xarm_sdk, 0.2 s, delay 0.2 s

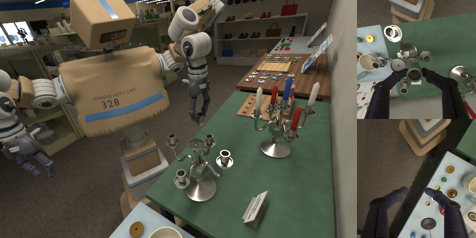R 288 -326 261, 0 0 -100, 62 78 1, 36, tips 0 -27 146, 0 26 146. L 381 205 312, 0 0 -100, -40 92 0, 23, tips 0 16 145, 0 -23 146. Base. Camera 833 -74 637, -78 33 -53, 45 88 -12
right.set_servo_cartesian([288.1, -326.2, 261.2, 179.7, 0.1, 141.4])
right.set_gripper_position(244)
right.move_thumb(0.0, -26.9, 145.7)
right.move_index(0.0, 26.0, 146.2)
left.set_servo_cartesian([380.8, 204.6, 311.6, 179.9, 0.0, -156.3])
left.set_gripper_position(155)
left.move_thumb(0.0, 16.3, 145.3)
left.move_index(0.0, -23.2, 145.9)
base.move(0.0, 0.0, 0.0)

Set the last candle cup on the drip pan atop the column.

right.set_servo_cartesian([287.9, -326.1, 261.3, 179.7, 0.0, 141.4])
right.move_index(0.0, 26.5, 146.1)
left.set_servo_cartesian([406.7, 167.8, 305.9, 179.9, 0.1, -138.5])
left.set_gripper_position(54)
left.move_thumb(0.0, 0.3, 138.3)
left.move_index(0.0, 1.2, 137.0)
